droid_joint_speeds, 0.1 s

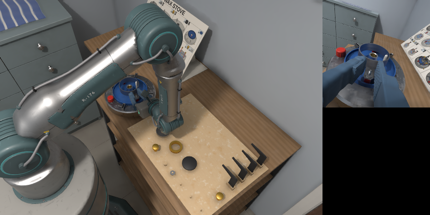R joints 15 59 119 86 72 2, 488 124 93, 19 93 -32, 98 -20 0, 22. Torso joints 247. Camera 70 -460 893, 43 45 -78, 72 -69 -1

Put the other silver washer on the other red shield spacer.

[0.04, -0.12, 0.04, -0.10, -0.01, 0.04, 0.76, 0.000]
